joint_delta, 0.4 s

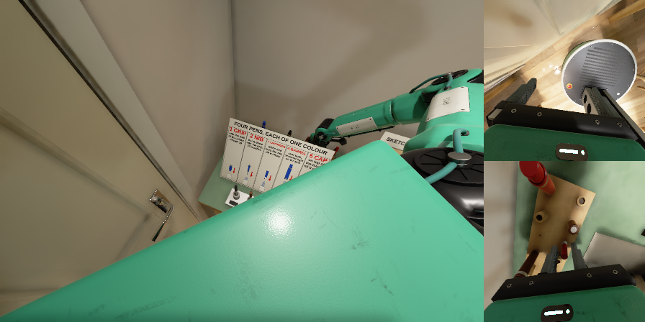R joints 57 67 -114 81 -100 35 -46, 413 -553 845, 0 0 -100, -93 37 0, 27. L joints -36 24 -19 95 8 -53 25, 130 289 706, 0 0 -100, 0 -100 0, 110. Torso joints 900. Base. Head -26 60. Camera 112 -31 1674, 45 -22 -87, -43 -90 0

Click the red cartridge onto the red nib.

R503504501505500504499473 B500500500
